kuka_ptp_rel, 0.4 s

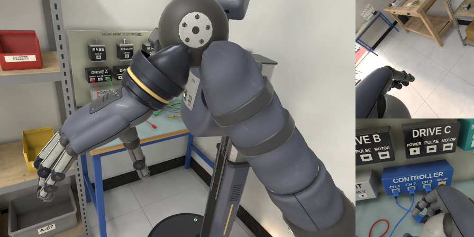R joints -60 11 61 128 27 -44 88, 171 -612 129, 65 -9 -76, -12 -99 2, 19, tips 15 23 124, 15 71 125, 6 44 74, -10 40 66, -22 39 60. L joints 4 83 44 112 88 -102 17, 389 470 442, 0 0 -100, -100 0 0, 96, tips 15 12 123, 21 -106 124, 4 -106 125, -13 -107 122, -28 -104 102. Torso joints 755. Base. Camera 360 731 666, -24 -86 -46, -97 22 9

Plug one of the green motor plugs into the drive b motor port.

R: PTP_REL {A1 -6.25, A2 -1.51, A3 4.70, A4 -5.10, A5 36.84, A6 9.15, A7 -37.99}
